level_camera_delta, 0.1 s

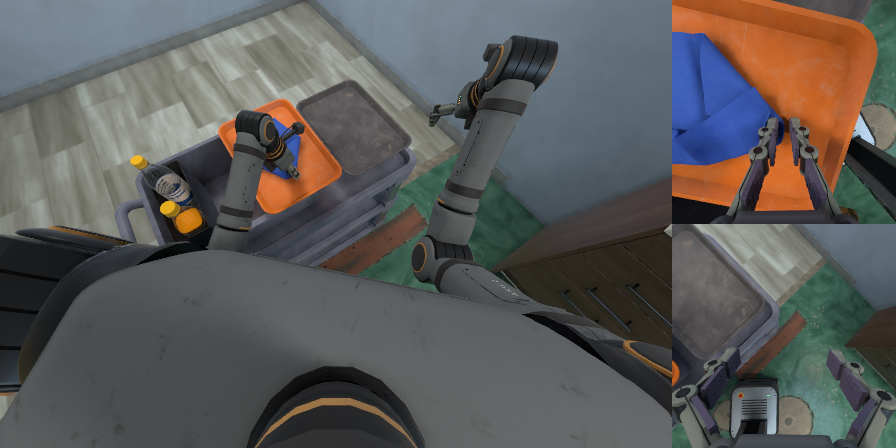R 296 425 423, 14 90 42, 98 -5 -21, 106. L -135 596 403, 16 97 17, 73 0 -69, 15. Camera 1527, 0 93 36, 100 0 0

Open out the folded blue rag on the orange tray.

L508500488500500500507
